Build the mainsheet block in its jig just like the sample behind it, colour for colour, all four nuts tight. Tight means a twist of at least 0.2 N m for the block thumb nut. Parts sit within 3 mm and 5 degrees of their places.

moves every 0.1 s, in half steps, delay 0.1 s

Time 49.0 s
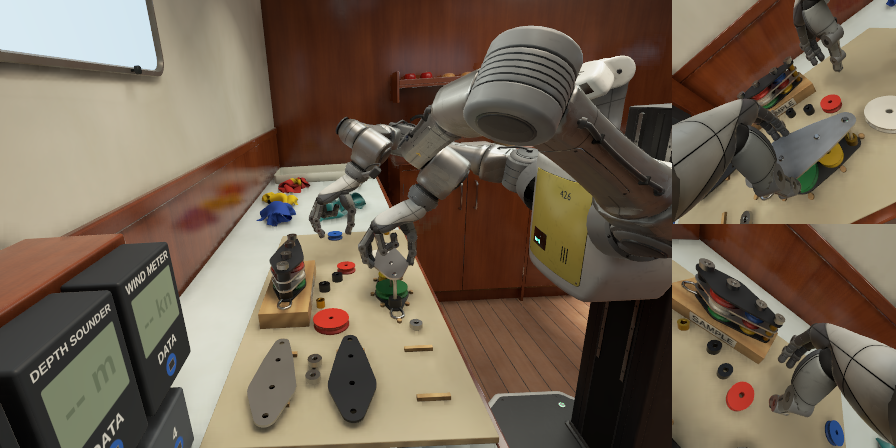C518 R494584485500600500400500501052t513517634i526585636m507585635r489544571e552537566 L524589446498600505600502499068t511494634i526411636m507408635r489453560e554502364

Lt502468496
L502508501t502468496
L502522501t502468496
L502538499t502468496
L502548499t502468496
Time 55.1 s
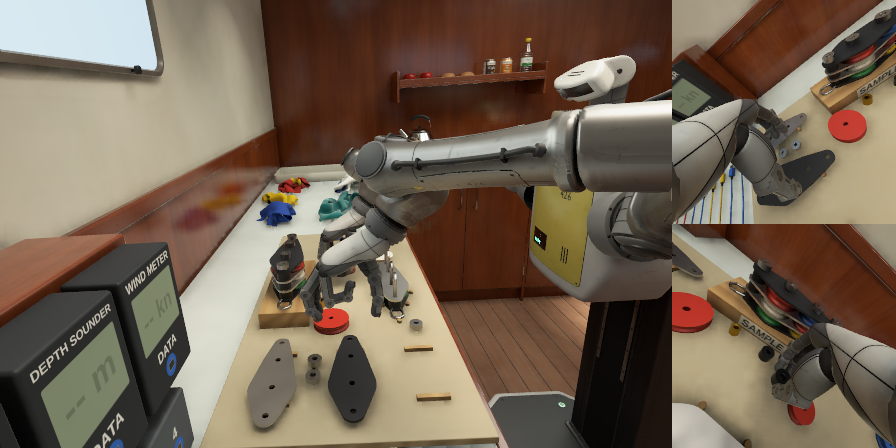C518 R498599460500600500400500501018t516532634i526567636m506567635r489544564e540544546 L499584388500600500600500499078t511496634i526402636m507402635r489457571e580514322

R566450426t501517495i498490497m500493497
R566448426t501519494i498489496m500492497r500501498
R565448430t501519494
R565450430t501519494r500501499
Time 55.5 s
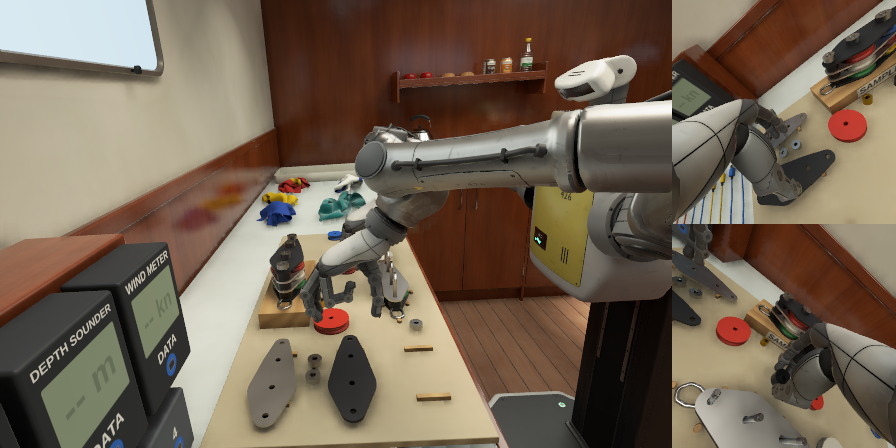C518 R512588444500600500400500501018t516532634i526566636m506567635r489545561e537536531 L499584387500600500600500499078t511496634i526402636m507402635r489457571e580514322

R559458434t501519494r500501499
R543488454t500519494
R524516476t500519494
R511518493t500519494
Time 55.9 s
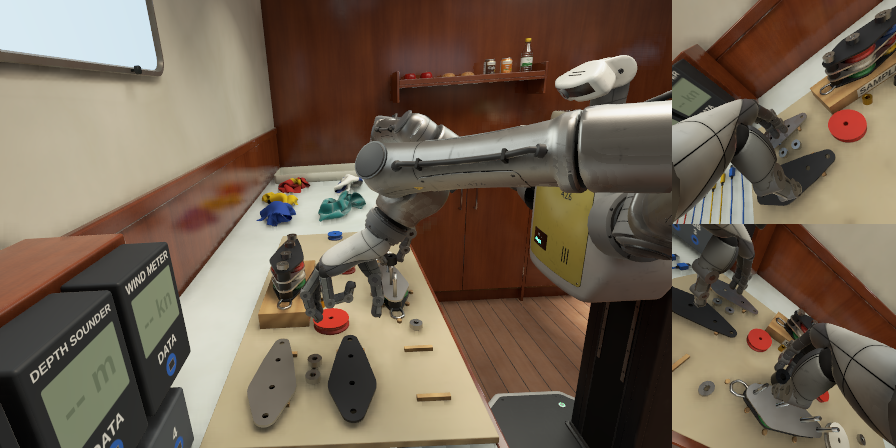C518 R524581430500600500400500501018t516532634i526566635m506567635r489546560e536529516 L499584387500600501600500499078t511496634i526402636m507402635r489457571e580514322

Rt500519494
Rt500519494
Rt500519494
Rt500519494
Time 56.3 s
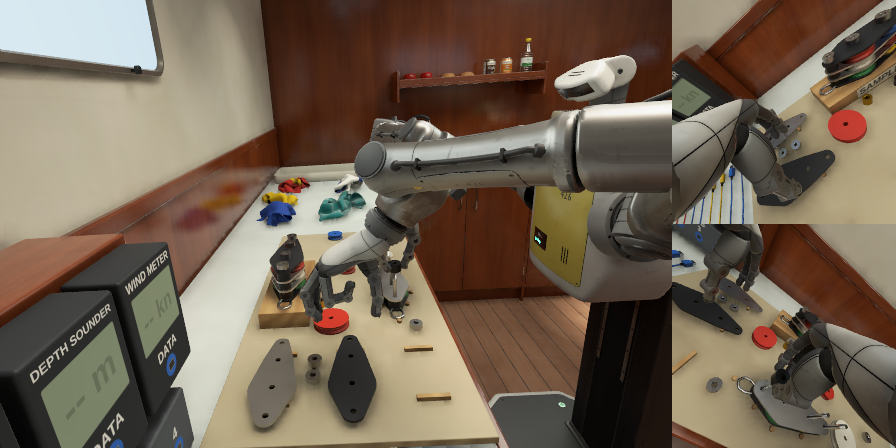C518 R525583429500600500400500501018t516532634i526566635m506567635r489546560e536531514 L499584388500600500600500499078t511496634i526402636m507402635r489457571e580514322

R501500502t500519494
R502502501t500519494
R502506501t500519494
R502508501t499519494
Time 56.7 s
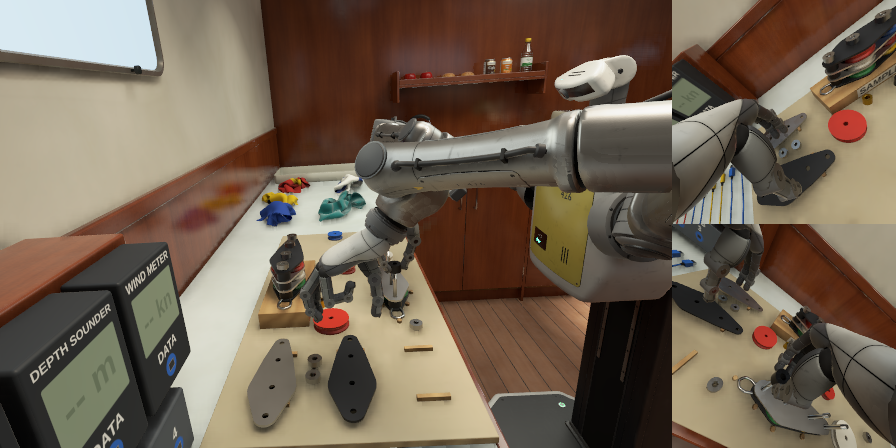C518 R525584429500600500400500501018t516532634i526566635m506567635r489546560e536531514 L499584388500600500600500499078t511496634i526402636m507402635r489457571e580514322

R503510503t499519494
R503510503t499519494
Rt499519494
Rt499519494
